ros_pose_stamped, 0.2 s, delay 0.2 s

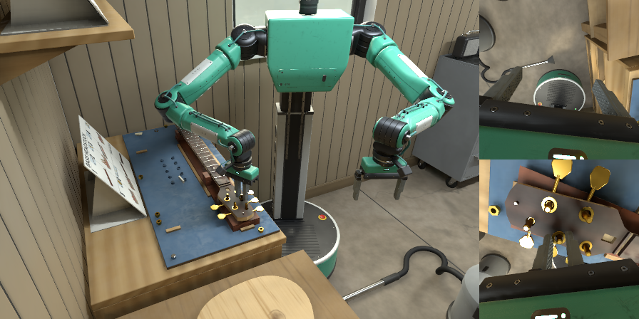R 550 -268 88, 0 0 -100, -58 -81 0, 20. L 702 131 197, 0 0 -100, 0 -100 0, 110. Base. Camera 1524 -257 833, -85 -1 -52, 0 100 -2
right_pose: {position: {x: 0.5504, y: -0.2682, z: 0.0885}, orientation: {x: -0.952, y: 0.305, z: -0.002, w: 0.000}}
right_gripper: {position: 0.0199}
left_pose: {position: {x: 0.7020, y: 0.1306, z: 0.1971}, orientation: {x: -1.000, y: -0.001, z: 0.001, w: 0.000}}
left_gripper: {position: 0.1100}
base: {forward: 0.0000, left: 0.0000, turn_left: 0.000}

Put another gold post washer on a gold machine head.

right_pose: {position: {x: 0.5503, y: -0.2680, z: 0.0769}, orientation: {x: -0.952, y: 0.305, z: -0.003, w: 0.000}}
right_gripper: {position: 0.0002}
left_pose: {position: {x: 0.7018, y: 0.1307, z: 0.1972}, orientation: {x: -1.000, y: -0.001, z: 0.001, w: 0.000}}
